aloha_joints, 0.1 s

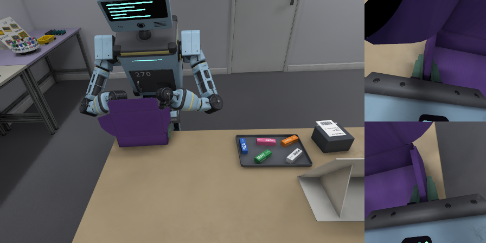R joints 63 24 -47 121 23 -106 52, 496 -124 22, 48 1 -88, 4 -100 1, 9. L joints 64 22 -50 121 19 -108 57, 491 116 25, 51 3 -86, 3 -100 -1, 10. Torso joints 395. Base. Camera 1389 280 782, -80 -7 -60, -4 100 -6
[1.114, 0.389, -0.865, 2.120, 0.326, -1.888, 1.001, 0.09, 1.105, 0.416, -0.820, 2.106, 0.393, -1.848, 0.911, 0.09, 0.395, 0.000, 0.000, 0.000]

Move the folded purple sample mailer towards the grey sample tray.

[1.092, 0.396, -0.871, 2.103, 0.333, -1.839, 0.990, 0.06, 1.113, 0.406, -0.842, 2.093, 0.359, -1.856, 0.923, 0.00, 0.394, 0.000, 0.000, 0.000]
